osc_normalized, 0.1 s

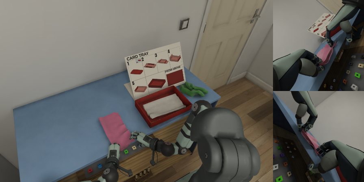R 468 -43 -6, 52 30 -80, 70 40 60, 46, tips 12 10 104, 17 69 106, 3 69 105, -11 69 102. L 462 66 10, 46 -23 -86, -77 38 -51, 0, tips 13 -33 103, 20 -44 105, 4 -45 105, -11 -39 102. Base. Camera 8 190 911, 63 -33 -71, -46 -89 0

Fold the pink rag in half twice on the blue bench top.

[0.000, 0.000, 0.000, 0.000, 0.000, 0.000, -0.08, 0.000, 0.000, 0.000, 0.000, 0.000, 0.000, 0.000, 0.000, 0.000, 0.000, 0.000, 0.000, 0.000, 0.000, 0.000, 0.000, 0.000, 0.000, 1.00, 0.000, 0.000, 0.000, 0.000, 0.000, 0.000, 0.000, 0.000, 0.000, 0.000, 0.000, 0.000, 0.000, 0.000, 0.000]
